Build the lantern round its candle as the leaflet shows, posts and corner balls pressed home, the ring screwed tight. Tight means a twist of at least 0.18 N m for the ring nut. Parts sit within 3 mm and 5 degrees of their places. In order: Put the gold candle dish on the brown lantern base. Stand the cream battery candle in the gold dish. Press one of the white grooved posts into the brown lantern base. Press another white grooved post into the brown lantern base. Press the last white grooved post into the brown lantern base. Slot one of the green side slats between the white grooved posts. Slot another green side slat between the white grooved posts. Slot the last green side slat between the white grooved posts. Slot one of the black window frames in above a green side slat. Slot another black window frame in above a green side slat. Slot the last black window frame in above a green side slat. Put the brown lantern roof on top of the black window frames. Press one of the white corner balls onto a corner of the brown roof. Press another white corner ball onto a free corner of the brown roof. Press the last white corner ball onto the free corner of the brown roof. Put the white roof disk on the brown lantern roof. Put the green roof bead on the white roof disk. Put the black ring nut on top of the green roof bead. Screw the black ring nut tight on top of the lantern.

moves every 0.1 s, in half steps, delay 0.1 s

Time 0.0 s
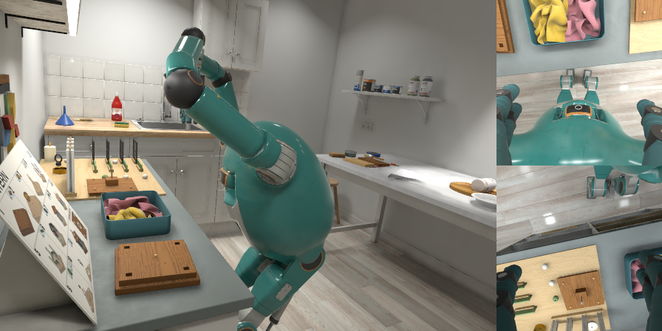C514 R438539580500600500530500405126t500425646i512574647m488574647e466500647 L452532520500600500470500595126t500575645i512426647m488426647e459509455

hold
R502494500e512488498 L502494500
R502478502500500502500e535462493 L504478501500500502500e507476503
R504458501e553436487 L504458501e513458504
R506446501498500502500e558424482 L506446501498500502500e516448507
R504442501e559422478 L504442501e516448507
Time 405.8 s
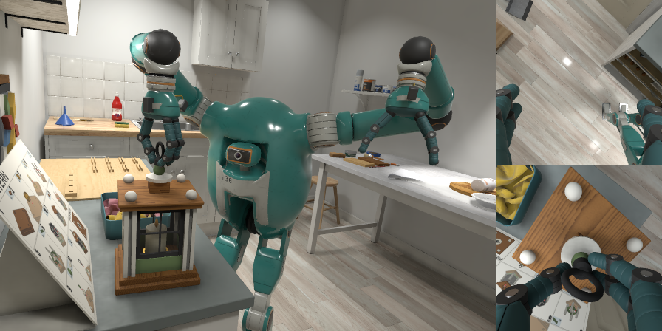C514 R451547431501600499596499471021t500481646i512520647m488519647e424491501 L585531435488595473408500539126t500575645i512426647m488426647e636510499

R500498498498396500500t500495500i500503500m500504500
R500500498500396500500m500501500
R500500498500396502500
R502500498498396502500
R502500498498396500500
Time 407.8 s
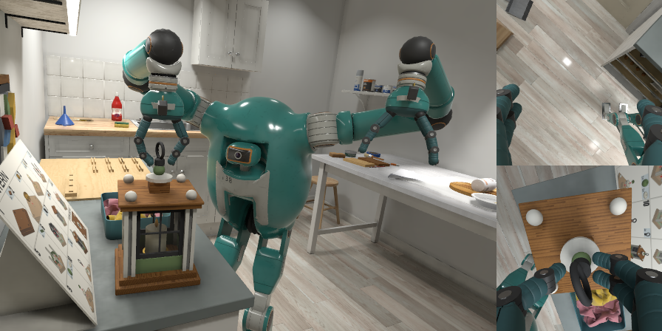C514 R453546431501600499412500453029t500476646i512523647m488523647e419504497 L585531435488595473408500539126t500575645i512426647m488426647e637510499

R498502502500396502500
R498500500500396502500
R498500500500396500500
R498500500498396500500
R498500500498404502500
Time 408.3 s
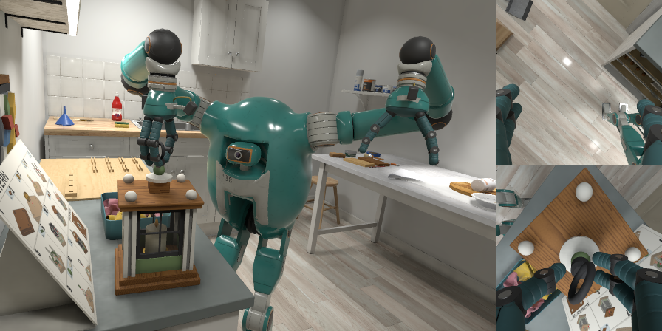C514 R452547431501600499489499401029t500476646i512523647m488523647e418506496 L585531435488595473408500539126t500575645i512426647m488426647e637510499

R498500500500440502500
R500500500500478500500
hold
hold
Rt500505500i500495500m500496500
Ri500494500m500495500
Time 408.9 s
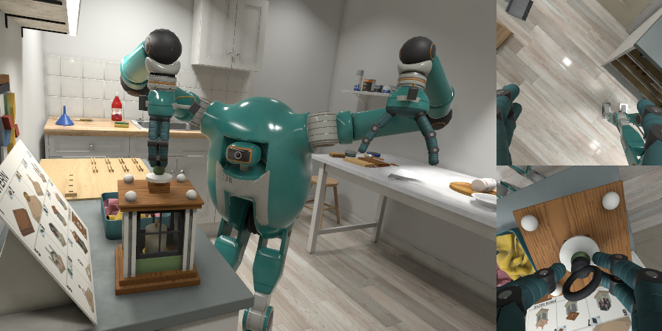C514 R452547431501600499517499401029t500476646i512523647m488523647e418507496 L585531435488595473408500539126t500575645i512426647m488426647e637510499

R500502500t500505500m500495500
Rt500505500i500494500m500495500
Rt500505500i500494500m500495500
Rt500505500i500494500m500495500
R500500500500508500500t500500499i500499499m500495500
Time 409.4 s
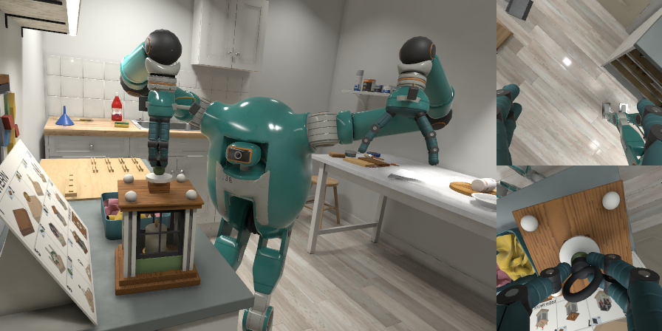C514 R452547431501600499516499401015t500483646i512515647m488516647e418507496 L585531435488595473408500539126t500575645i512426647m488426647e637510499

R500500500502544500500t500504498i500496498m500498499
R502500500502584500500t500510496i500491496m500494497
R502500500500602500500t500516494i500488496m500490496
R502500500500606498500t500516493i500488495m500489495e501486504
R500498500500606498500t500513494i500490496m500491496
